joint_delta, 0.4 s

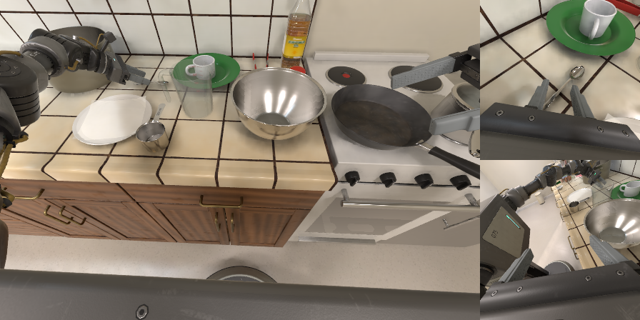R joints 69 69 -20 129 -62 47 -76, 364 -237 275, 2 89 -45, 99 -9 -13, 110. L joints 92 32 -123 28 -16 56 -106, 796 397 32, 49 -58 -65, -82 -56 -11, 43. Torso joints 668. Camera 124 3 445, 59 3 -81, 4 -100 0

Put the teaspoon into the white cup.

L478489504473515508504494
